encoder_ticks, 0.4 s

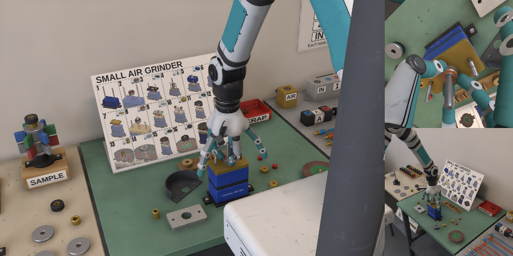R joints -4 34 116 0 29 5, 525 29 132, 1 0 -100, 100 -2 1, 21, tips 0 -18 146, 89 -29 145, 11 15 146, -11 15 146, -90 -29 145. Torso joints 830. Base. Camera -272 417 775, 80 -29 -53, -37 -93 -5
2007,2436,3373,2043,2377,2106,21,0,-18,146,89,-29,145,11,15,146,-11,15,146,-90,-29,145,830,0,0,2048

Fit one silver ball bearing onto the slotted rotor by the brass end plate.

2007,2436,3374,2043,2377,2106,25,0,-20,146,90,-29,144,13,17,146,-13,17,146,-90,-29,145,830,0,0,2048
